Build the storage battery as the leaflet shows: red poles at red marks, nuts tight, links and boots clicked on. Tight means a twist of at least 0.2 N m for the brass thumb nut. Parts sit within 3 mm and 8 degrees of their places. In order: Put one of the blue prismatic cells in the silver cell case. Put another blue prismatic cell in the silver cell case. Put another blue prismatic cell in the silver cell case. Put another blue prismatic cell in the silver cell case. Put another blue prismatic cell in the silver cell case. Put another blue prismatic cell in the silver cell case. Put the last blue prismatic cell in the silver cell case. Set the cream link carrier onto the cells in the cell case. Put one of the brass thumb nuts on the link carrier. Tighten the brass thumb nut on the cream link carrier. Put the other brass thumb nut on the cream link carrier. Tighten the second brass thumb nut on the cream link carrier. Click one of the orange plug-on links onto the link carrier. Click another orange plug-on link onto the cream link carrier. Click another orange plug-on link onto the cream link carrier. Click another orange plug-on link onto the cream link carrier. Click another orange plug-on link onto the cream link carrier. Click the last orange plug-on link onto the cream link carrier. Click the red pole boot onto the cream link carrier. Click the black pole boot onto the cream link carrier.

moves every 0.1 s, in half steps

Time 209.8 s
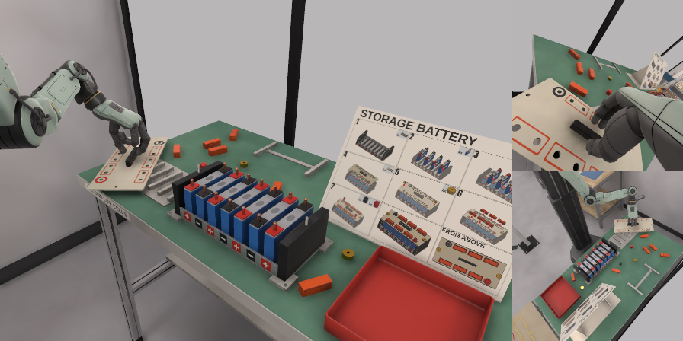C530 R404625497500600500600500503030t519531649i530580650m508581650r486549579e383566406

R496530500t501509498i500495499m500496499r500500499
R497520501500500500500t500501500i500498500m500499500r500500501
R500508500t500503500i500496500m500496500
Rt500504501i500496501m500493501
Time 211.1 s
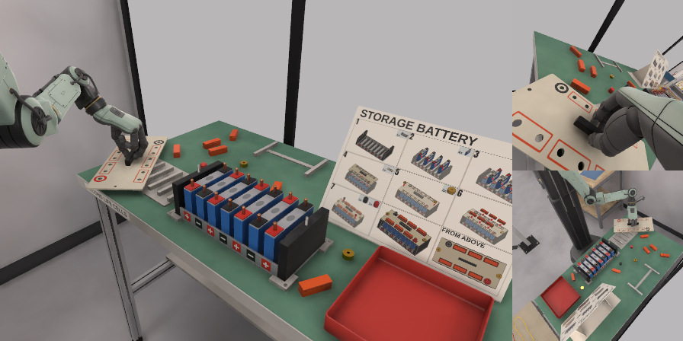C530 R403627497500600500600500502010t520542648i531571650m508571650r486549574e383566407

R500474500t503525490r500501497
R501468498t502523491i498488496m499488495r500501497
R500468500i498489496r500501497
R502474501t502522492m500489495r500501497
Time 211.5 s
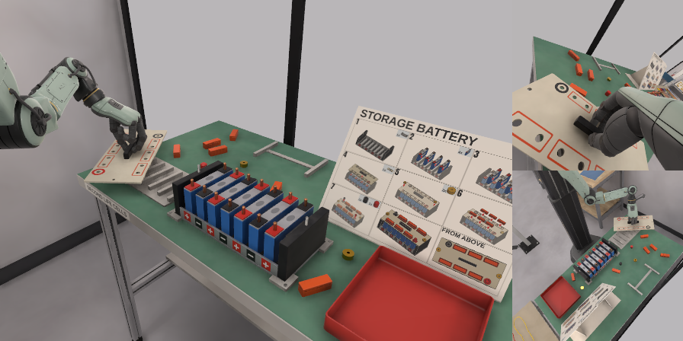C530 R403621497500600500600500502010t520542648i531571650m507571650r486550570e383566406

R502484501r500501497
hold
Rt502521492r500501499
Ri498490496
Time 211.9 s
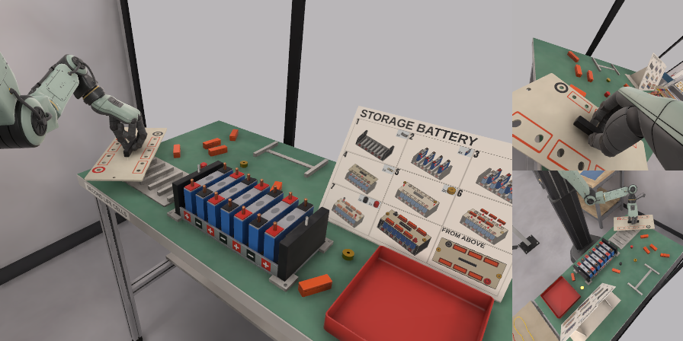C530 R404620497500600500600500502010t520542648i531571650m509571650r486551568e383566407

R498494499t502520492m499490495
R501480498t502521492
R507462494500498500500t502523491i498489496m499489495
R525438479500494500500t503527489i498487495m498487494
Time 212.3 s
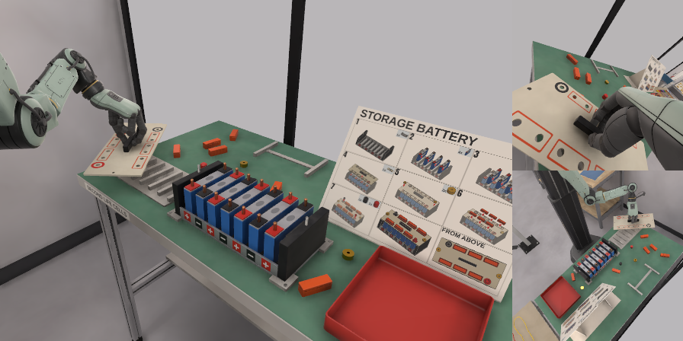C530 R405614496500600500600500504010t520542648i531571650m509571650r486552568e383566406

R548422463498488499500t503528489i498486495
R571430445498482499500m499486494
R586446432500478500500
R594464424500476500500
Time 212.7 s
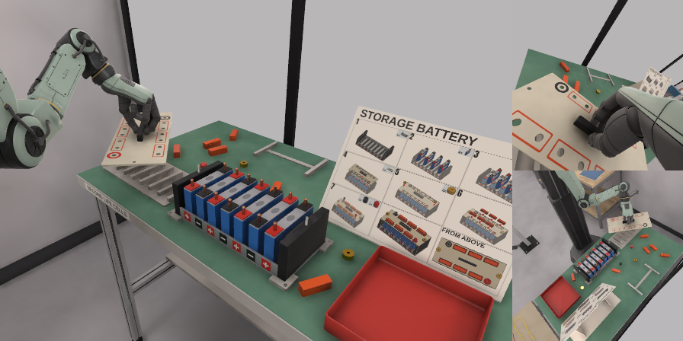C530 R419601485500600500599500516010t520542648i531571650m508571650r486552568e388570394

R595478422499476497500
R592488423499478497500t503526490m499487494
R591492427499478497500t503525490i497488495m499488494
R584496431499478497500
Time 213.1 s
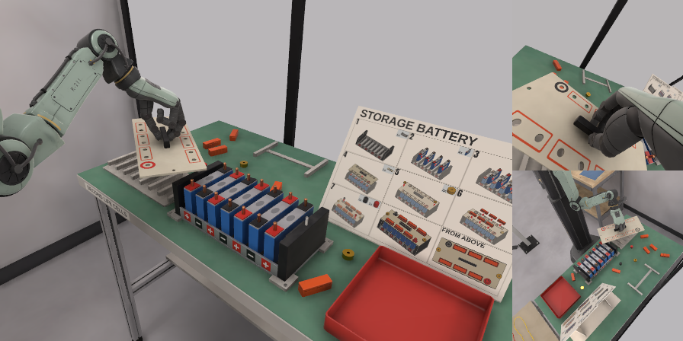C530 R442598466501600499593500536010t520542648i530571650m509571650r486552568e390572377

R577498436501480498500t503524491i498488496
R574498439501482498500t503526490i498487495m499487494
R573498441499482497500t503527489i498486495
R570498442499482497500
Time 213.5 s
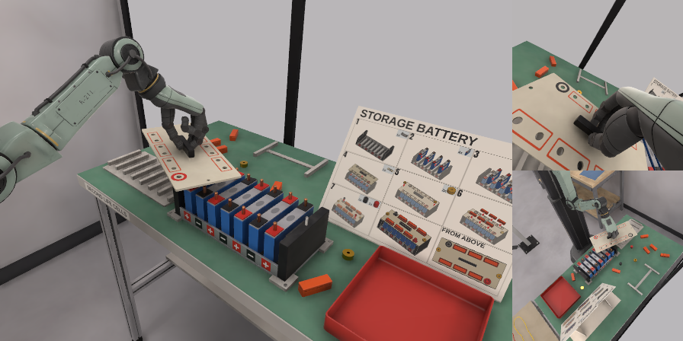C530 R458597453501600500587500550010t520542648i530571650m509571650r486552568e387573369

R570498442499482497500
R570498442501482498500t502526490i498487495
R570500442501482498500
R571502440499482497500
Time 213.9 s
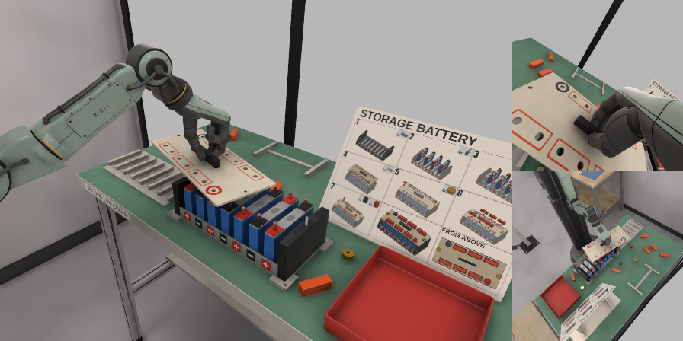C530 R474598439501600500578499562010t520542648i530571650m509571650r486552568e387573369

R572502438499482497500
R575504437499482497500
R581506434499480497500
R575508437499482497500
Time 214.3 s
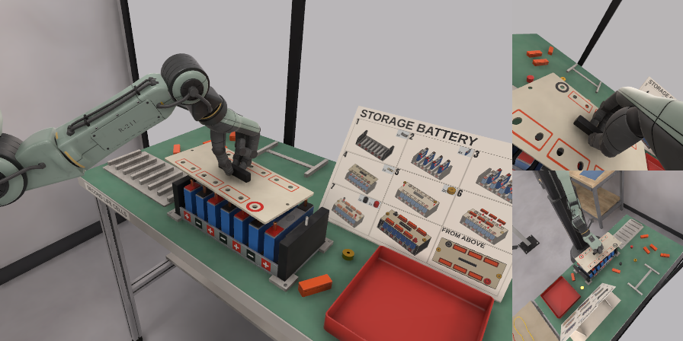C530 R491599425502600501568498573010t520542648i530571650m509571650r486552568e395572373

R554512454498488499500t502525490m498488494
R530510474498492499500
R509504491
hold
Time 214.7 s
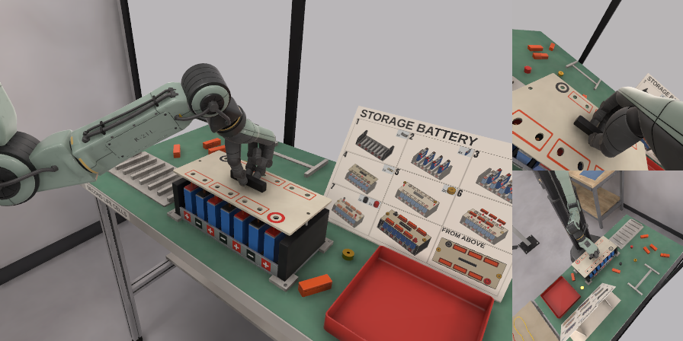C530 R497602420502600501564498577010t520542648i530571650m508571650r486552568e401572373

R497498501t503526490m499487494
hold
hold
R498502499501498498500
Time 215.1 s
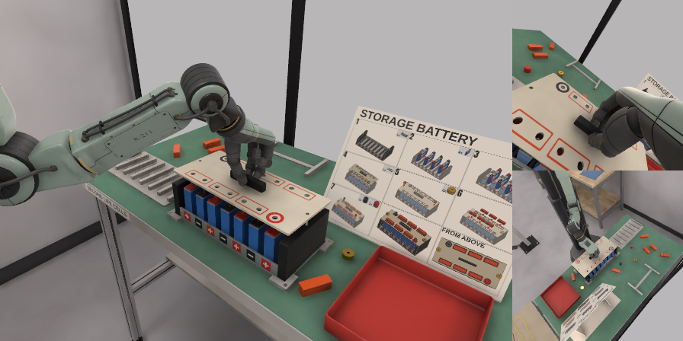C530 R497602420503600500564498577010t520542648i530571650m508571650r486552568e400572373

R496506500502496496500
R496508498
R498506499
R500508500
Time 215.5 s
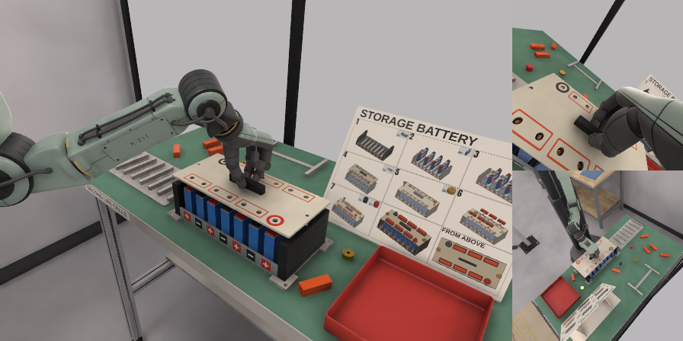C530 R497604420504600501563496578010t520542648i530571650m508571650r486552568e399572373

R502510501
hold
hold
hold
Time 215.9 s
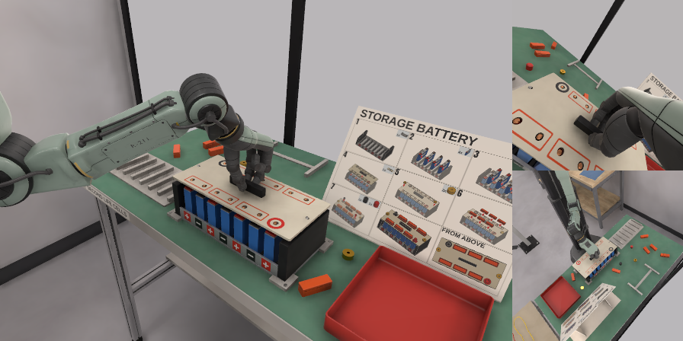C530 R497605420504600501563496578010t520542648i530571650m508571650r486552568e398572373

hold
R499506502
R497514501
R498516499
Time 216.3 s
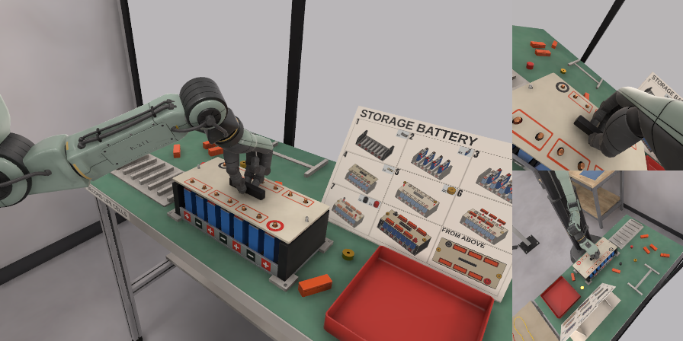C530 R497607420504600501563497578010t520542648i530571650m508571650r486552568e398572372

R500512500
R500506500
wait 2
R500504500t501514496i499493498m500493497
R500502500t500501500i500500501m500499500
Rt500499500i500501500m500501500
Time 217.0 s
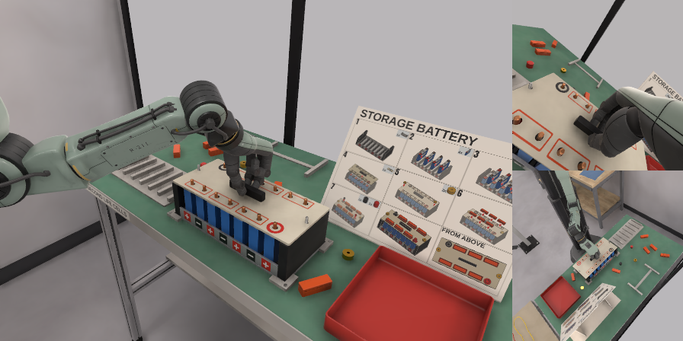C530 R497608420504600501563496578012t520540649i530572650m508572650r486552568e398572372

hold
Rt500500499i500501499m500501499
R500498500t500500499i500501500m500501500
R498480499t500496500i500505500m500505500r500500501
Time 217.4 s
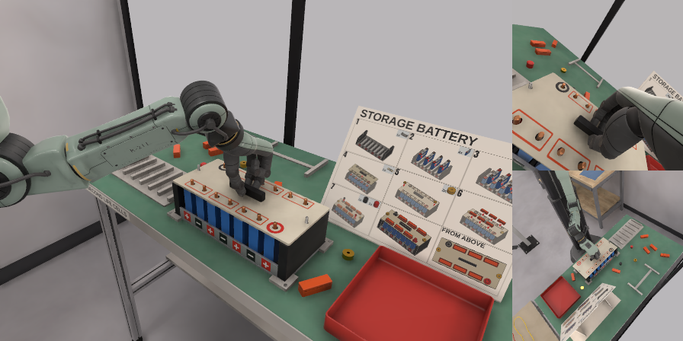C530 R497608420504600501563496578015t520539648i530573650m508573650r486552568e398572372

R498460499t500491500i500509500m500509500r500498505
R500454500t500490501i500510500m500510500r500497508
R500456500i500506500m500506500r500497508
R500474500r500499506
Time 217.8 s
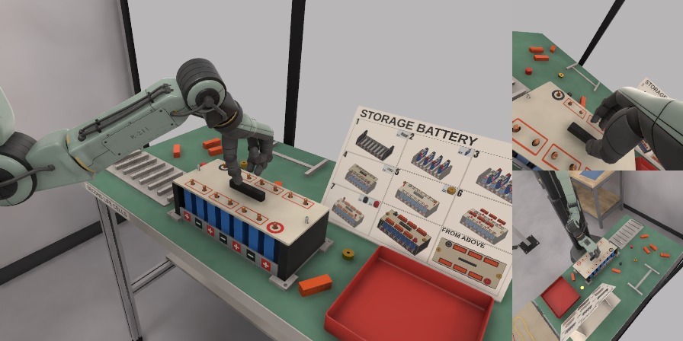C530 R496599420505600501563496578035t519529649i530583650m508583650r486548575e400572373

R500492500r500500504
hold
R500500500
R501500503
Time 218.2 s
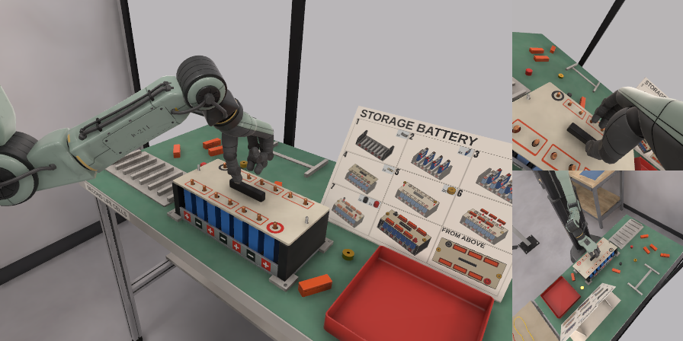C530 R496598420504600501563496578036t519528649i530584650m508583650r486548579e400572373

R501500518
R499500541m500501500
R497500573499500502500
R496500604
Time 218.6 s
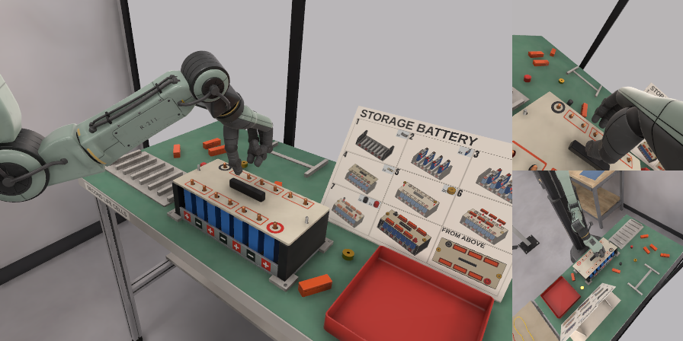C530 R496598432503600501563497578037t519528649i530584650m508584650r486548579e403571375

R498500620501502503500
R497500626i500501500
R496504628
R495510627502500501500
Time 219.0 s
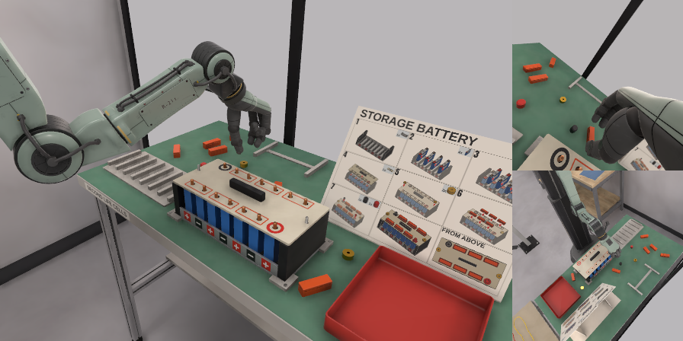C530 R496599460502600500564499577037t519528649i530585650m508584650r486548579e411569385

R495518625
R497530622502500501500t500499500
R497546613
R497560602502500501500
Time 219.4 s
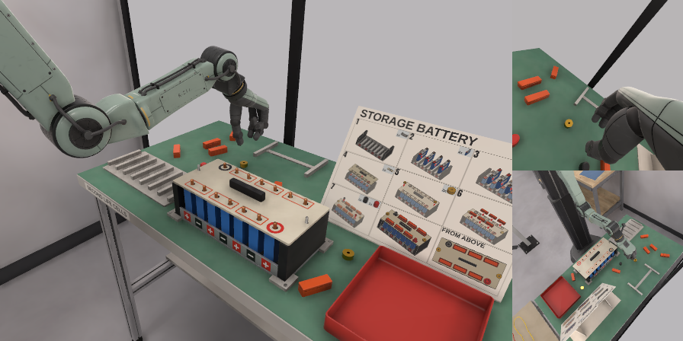C530 R495606484500600500564500577038t519528649i530585650m508584650r486549579e418564399

R498578581
R498590556
R499578530
R499554511
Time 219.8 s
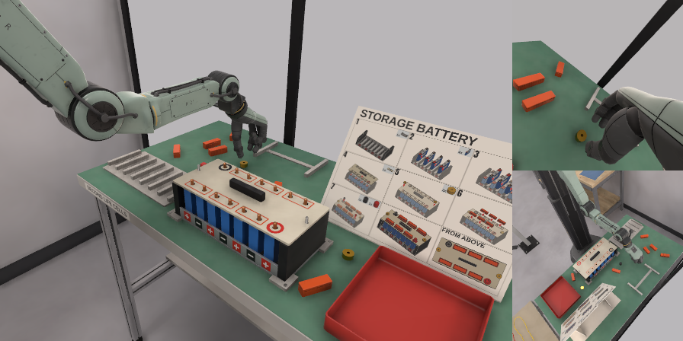C530 R495624498499600499563501577038t519527649i530585650m508584650r486549579e422559407

R500528500
R499510497
hold
hold
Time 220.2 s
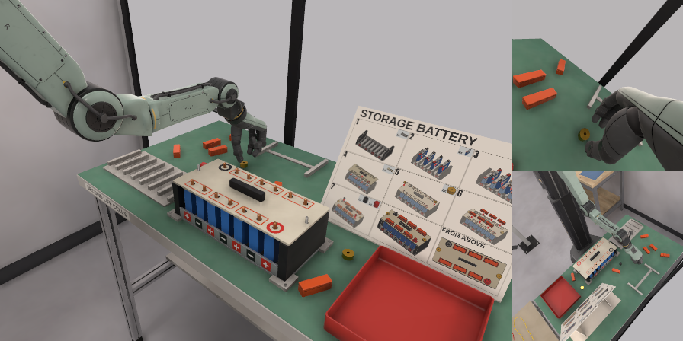C530 R495627498500600501564500577038t519527649i530585650m508584650r486549579e421559407

R495516502500502500500
R489530506t500502500i500499500m500498500
R489536506i500501500m500499500
R494534504t501509499i500497500m500497499r500500499
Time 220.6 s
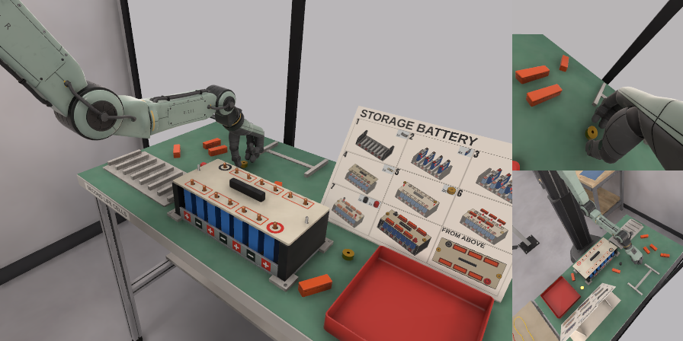C530 R493633499500600500564500577035t520529649i531585650m508583650r486549579e421559408

R497522501t500501500i500499500m500499500r500500501
R498508499t500503500i500496500m500496500r500500501
Rt499504500i500494500m500493500
Rt500508500i500491500m500490500
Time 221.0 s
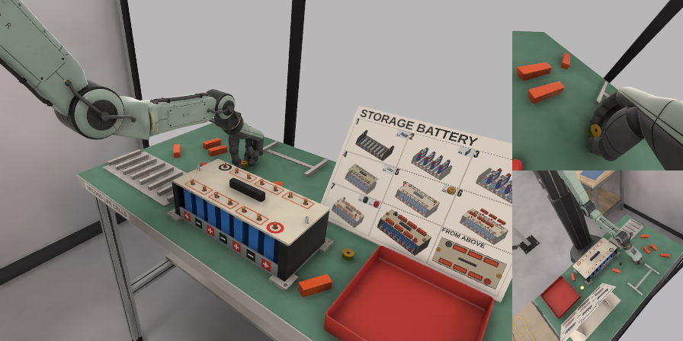C530 R492635499500600500564500577024t520534649i531579650m508577650r486549580e421559408

Rt500510500i500490500m500490500
Rt500504500i500495500m500496500
R502500501t501511497i499496499m500497498r500500499
R500498500t502525490i498490495m500491494r500500496
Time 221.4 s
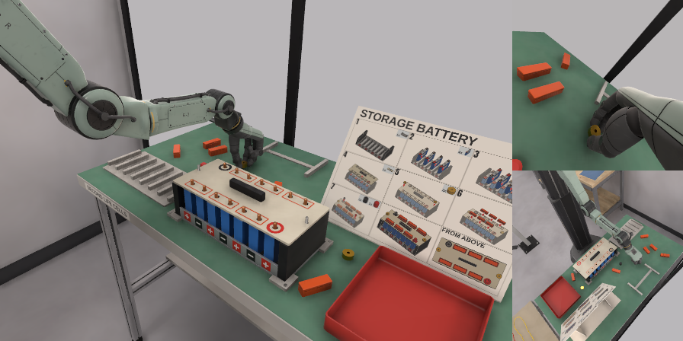C530 R493635499500600500564500577017t520538649i531575650m508573650r486549579e421559408

R500488500t504538483i497483493m499484491
R500478500t504535484r500500496
R500468500t504534485i497479493m499483493r500500497
R500462500i496474491m500492498r500500497
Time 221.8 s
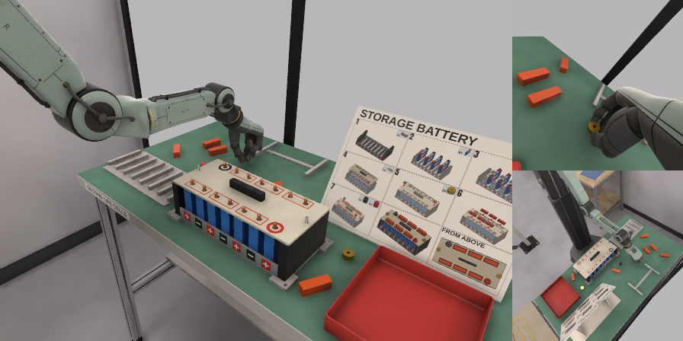C530 R493629499500600501564499577004t518547646i532580651m507560644r486549574e420560408

R500466500t506528488i495470489m500497500r500501497
R500474500t506529488i495468488r500501497
R500484500
Rt507527489i495474491m500500501r500501497
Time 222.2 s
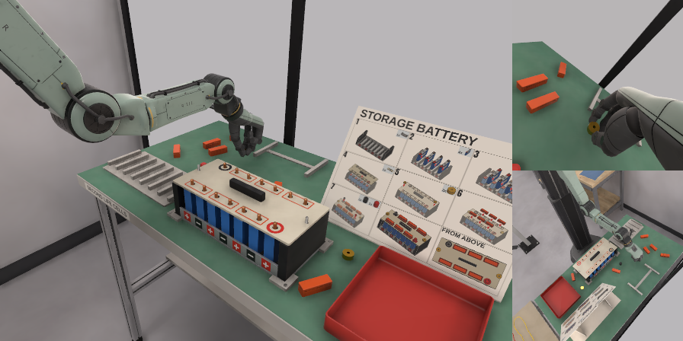C530 R493625499500600501564499577002t515548646i536577651m507561645r486550571e420560407

Rt509521492i493477492m500496498r500501497
Rt510516494i493479493m500497499
R500500500502500501500t509513496i494480494m500499500r500501498
R500504496509500504500t508512496i494481494m500502501
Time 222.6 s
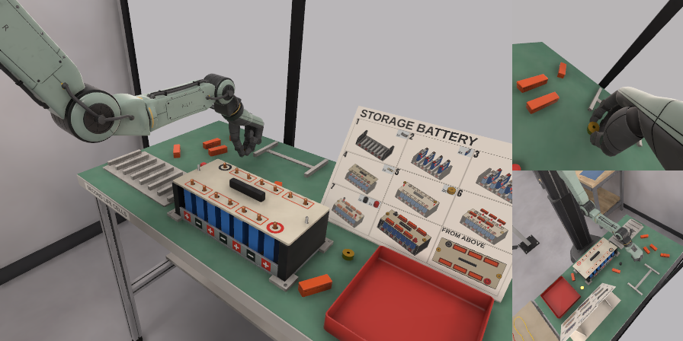C530 R492625499499600502564499577005t518545647i532579651m507559645r486551567e420560407

R500508491516500509500t507511496i495482494m501504501
R501514489526500516500t506511497m501504502
R501518487535500520500t506512496i497480494
R503518484533500519500t505520493i497476492m500499500
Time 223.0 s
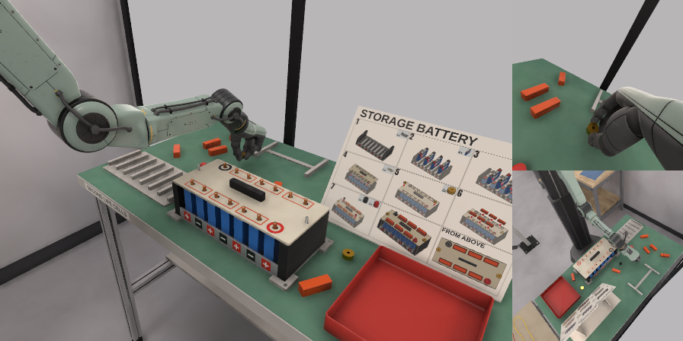C530 R492628497487597522565491576009t521542648i531578651m508562646r486551567e420562401

R501514487526500516500i497477492
R502510492517500510500t505522492i496477492m499496498
R500506496508500506500i496478493m500497499
Rt506521493i497479493m500499500
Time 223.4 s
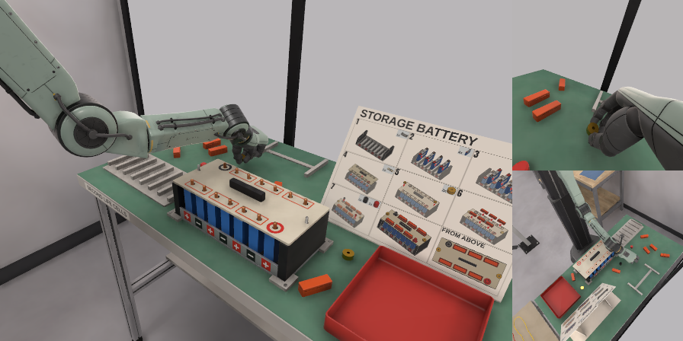C530 R492630496481593532565487575007t520542648i531578651m507559645r486551567e422563398

hold
Rt505519494i497480494
R500506500t505517495i496481494m500501501
R501518498t505515495i496482494m500502501
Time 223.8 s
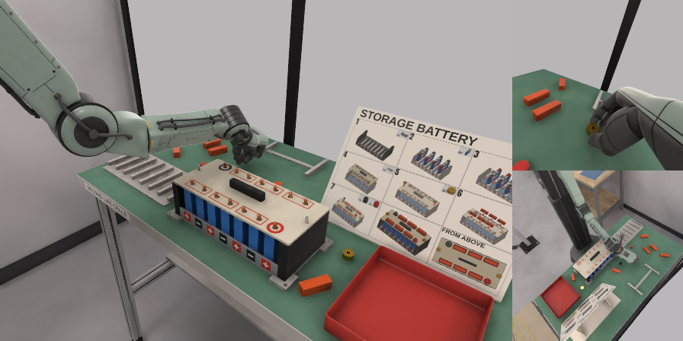C530 R492630496481593532565487575007t520542648i532577651m507560646r486551567e422563398

R501526498t505514496
R500526500501502498500t505513496i497483495m500502501
R502518501t503507498i499491498m500501500
R500506500500500500500t500501500i500499500m500499500
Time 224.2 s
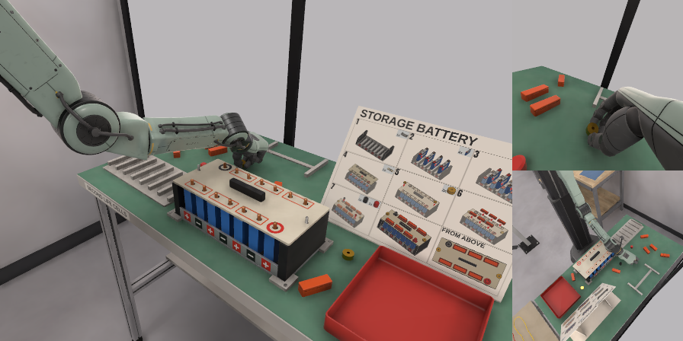C530 R492635496482593533566487574009t521541649i532578652m507562647r486551567e423562399

Rt499500500i500501500m500499500
Rm500500499
Rt499499500i499500500m500501500
Rt499499500m500502500
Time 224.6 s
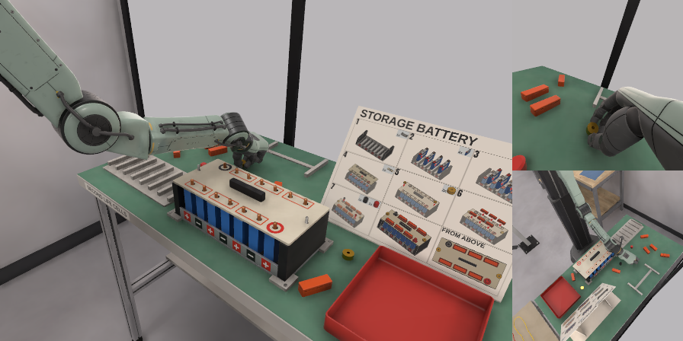C530 R492635496481593533566487574011t521541649i531581652m507562646r486551567e423562399

Rt499495499i500504499m500505500
Rt499491500i500503498m500512502r500498505
Rt498490500i500501498m501512503r500499506
Rt498490501i499498499m501509503r500500508
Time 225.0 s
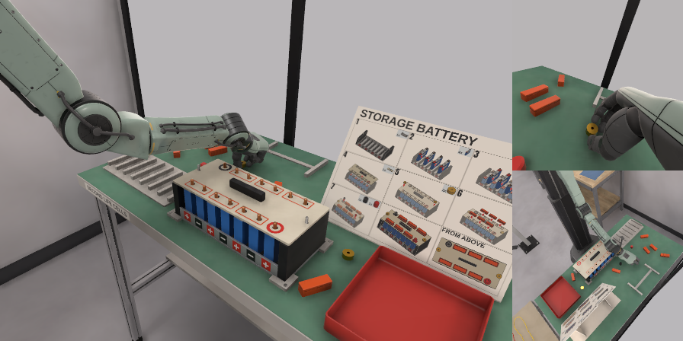C530 R492635496481593533566487574022t521538647i531583650m508574649r486550572e423562399

Rt498488501i499500500m500507501r500499507
Rt498484501i500504500m500509501
Rt498480501i500507500m500510500r500499503
Rt498480501i500507500m500509500
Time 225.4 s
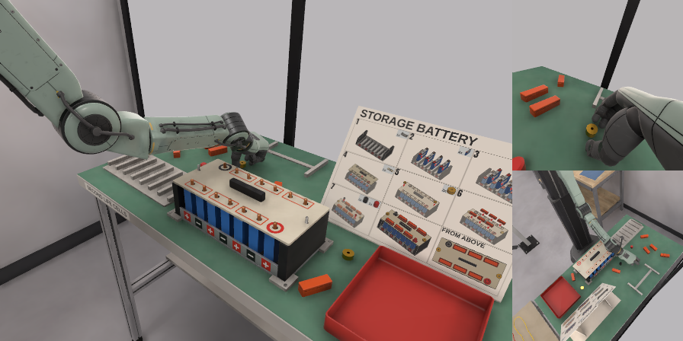C530 R493634496482593533566487574040t520527647i531587650m508585650r486549579e423562399

Rt498482501i500503500m500505500r500500501
hold
R495504498t497488501i500499500
R493494497
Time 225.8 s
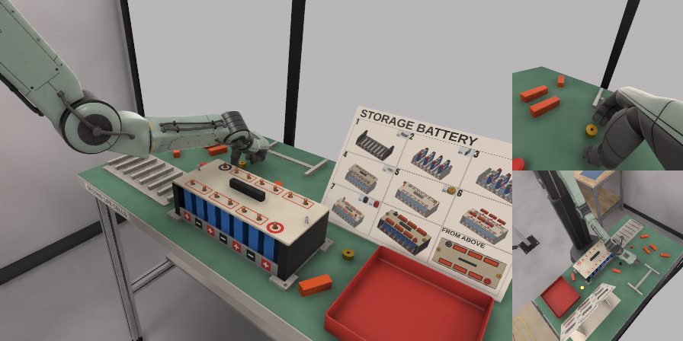C530 R492634496481593533566487574053t519516649i531589650m508588650r486549579e423562399

R495480498t497493501
R498462499t499501500
R500462500t501510500
R500482500t502511500
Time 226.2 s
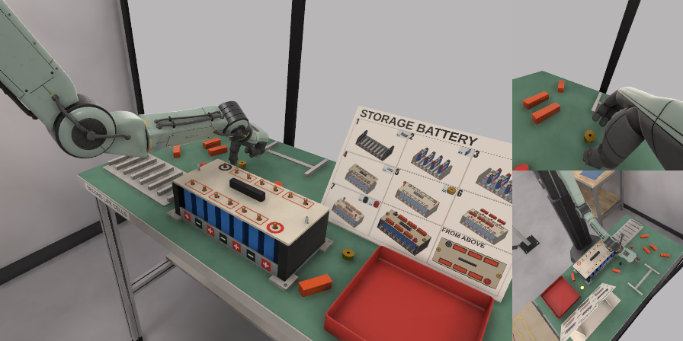C530 R492627496482593533566487574052t518518649i531589650m508588650r486549579e421563398

Rt502508500
Rt501504500
hold
R500500500496496498500
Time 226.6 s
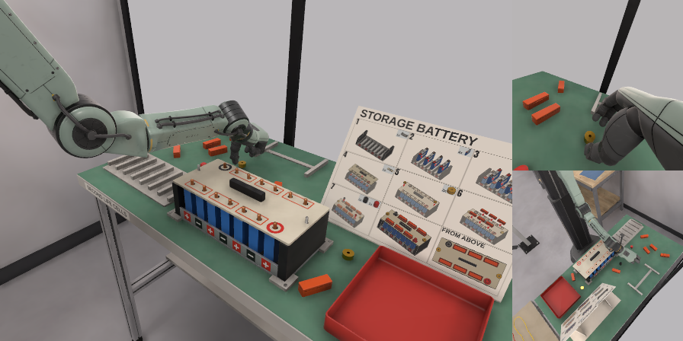C530 R492627496481593533566487574046t519523649i531589650m508588650r486549579e421563398

R501498503488490492500t500504499i500498500m500498500
R503496508479484484500t500501500i500499500m500499500
R505496513468474474500t500503500i500499500m500499500
R505496513464470473500t501510498i500495499m500495499r500500498
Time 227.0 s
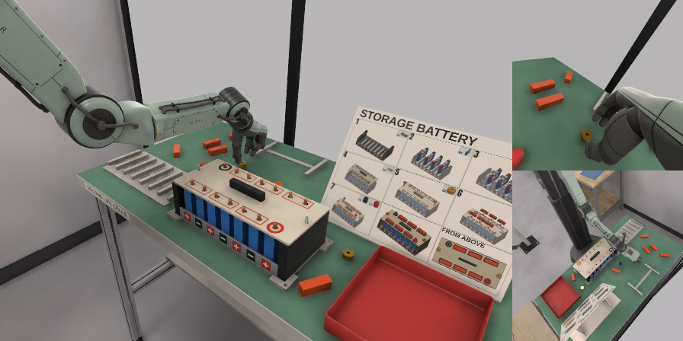C530 R493627497492599512551494586041t519526649i531587650m508587650r486549579e423561402

R504496511473476477500t500502500i500497500m500498500r500500501
R502498505484484486500t500506499i500496499m500497499r500499500
R500500500494492495500t499496501i500501501m500501501r500500501
hold
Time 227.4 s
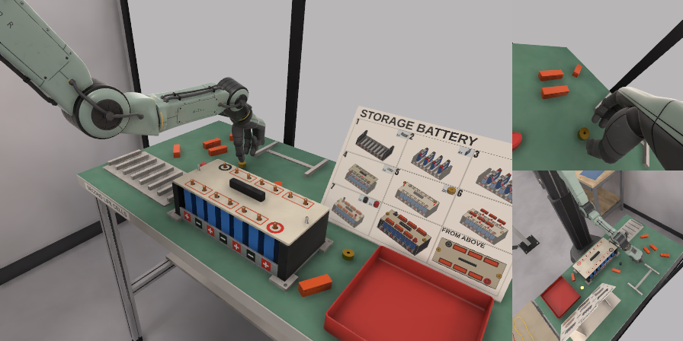C530 R494627498500600501542499591035t519530648i531584650m508584650r486548579e425558407

R500500500t500496501
hold
R497506503
R488522503
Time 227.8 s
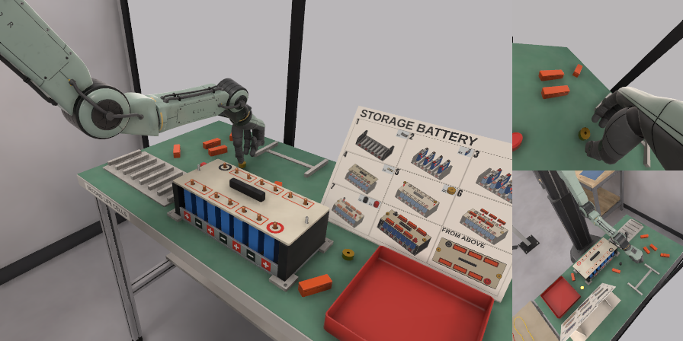C530 R493628498500600501542499591039t519527649i531585650m508585650r486549579e425558407

R485534504499500497500t500502500i500498500m500499500
R489538504t500507499i500496499m500497499
R494530504t500502500i500497500m500499500
R497516501t500503499i500498499m500498499
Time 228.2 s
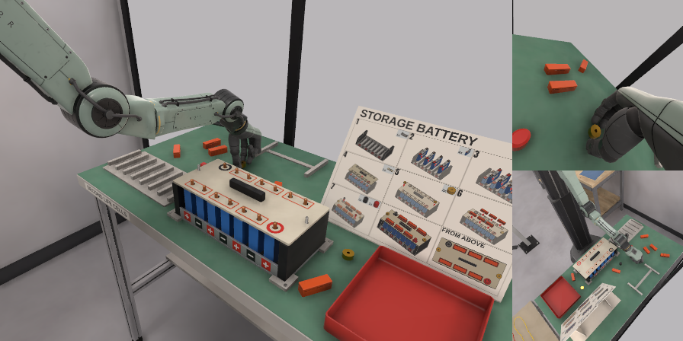C530 R491635499501600500542500591032t519531649i530581650m508583650r486549579e424558408

Rt500499500i501500500m500499500
Ri500501500
hold
Rt500501500i500498500m500498500
Rt500505500i500494500m500495500
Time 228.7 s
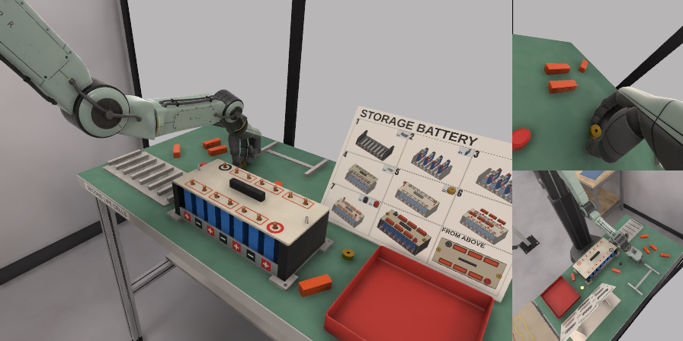C530 R491635499501600500542499591031t520531648i531582650m508582650r486549579e424558408

Rt500508500i500491500m500492500
Rt500511500i500489500m500490500
Rt500510500i500501500m500495500
Rt500501500i500500499m501500500
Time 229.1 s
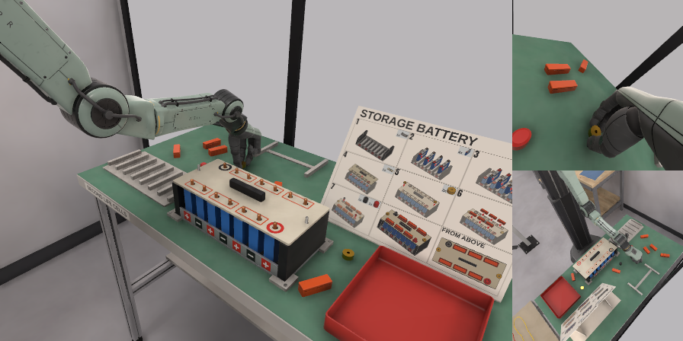C530 R491635499501600500542500591018t520537650i531575650m508573650r486549579e424558408

Rt501508497i499495498m500498498r500500499
Rt501516494i498490497m499492496r500500496
Rt502523492i498488497m499489496
Rr500500496
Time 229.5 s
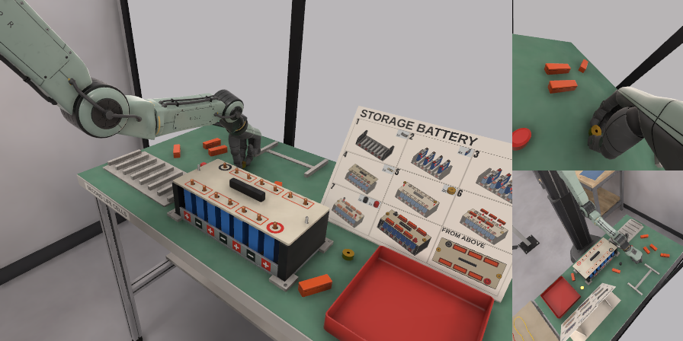C530 R491635499501600500542499591015t519538648i531573650m508572649r486549576e424558408

Rr500500497
Rr500500497
R500500500r500501497
R499494502
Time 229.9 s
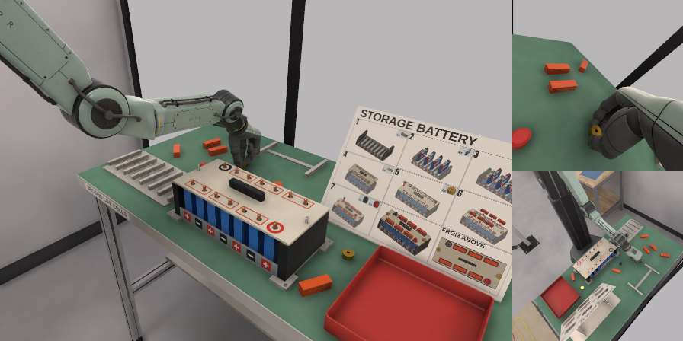C530 R491635499501600500542499591015t519539648i531573650m508572649r486549572e424558408

R499484502i498489496r500501497
R502474501
R501466498r500501497
R500464500
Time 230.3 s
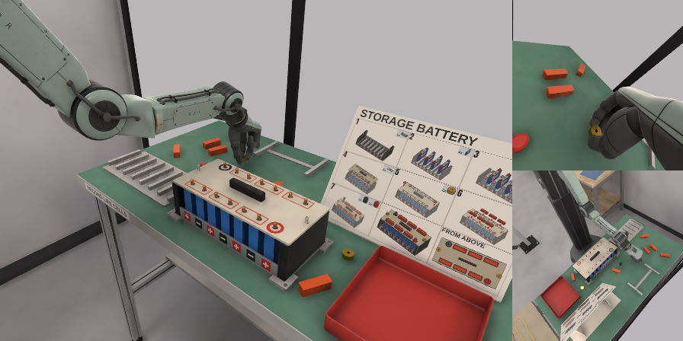C530 R491629499501600501542499591014t519539648i531572650m508572649r486551568e423559407

R500468500
R500478500
R500490500
hold
hold
